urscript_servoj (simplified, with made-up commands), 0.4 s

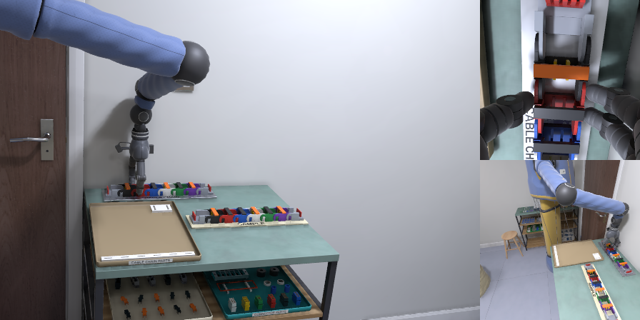R joints 74 32 -100 89 -71 -14 96, 761 -159 42, 0 0 -100, 64 77 0, 57, tips 0 -41 177, 15 39 178, -15 39 178. Torso joints 904. Base. Camera -618 -1371 717, 83 48 -29, 52 -85 10
servoj([1.2893, 0.5549, -1.7463, 1.5522, -1.2389, -0.2402, 1.6786])
rq_move(159)
set_thumb([0.000, -0.041, 0.177])
set_index([0.015, 0.039, 0.178])
set_middle([-0.015, 0.039, 0.178])
set_torso([0.904])
set_base([0.000, 0.000, 0.0000])

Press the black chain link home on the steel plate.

servoj([1.2886, 0.5543, -1.7462, 1.5508, -1.2383, -0.2403, 1.6785])
rq_move(132)
set_thumb([0.000, -0.049, 0.177])
set_index([0.015, 0.047, 0.178])
set_middle([-0.015, 0.048, 0.178])
set_base([0.000, 0.000, -0.0001])
